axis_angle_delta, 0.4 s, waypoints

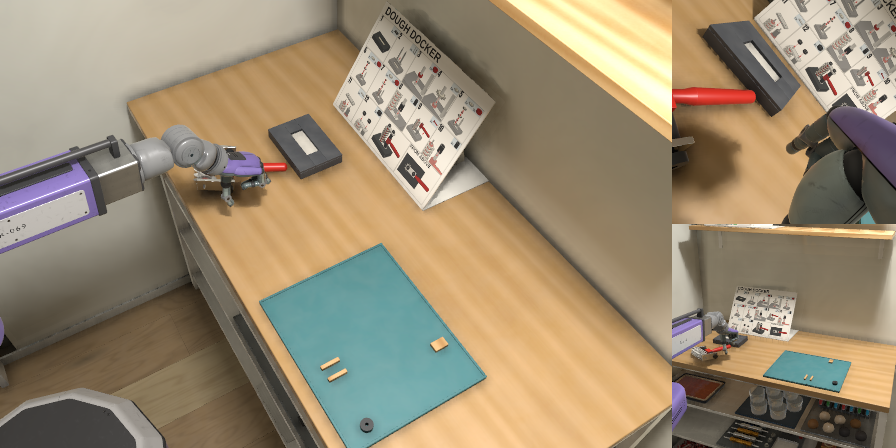R 697 -113 75, 2 -14 -99, 99 -15 5, 52, tips 15 -1 122, 15 96 121, 6 36 87, -9 31 78, -18 32 70. Base. Camera 133 -940 1172, 45 44 -78, 70 -71 0

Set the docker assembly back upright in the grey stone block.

position: -0.7 1.3 -0.4; rotation: 0.81 -0.20 -0.55 14.7; gripper: 3.0; thumb: 0.0 1.5 0.0; index: 0.0 -1.7 0.2; middle: 0.0 0.0 0.0; ring: 0.0 0.0 0.0; little: 0.0 0.0 0.0
base: 0.0 0.0 0.0
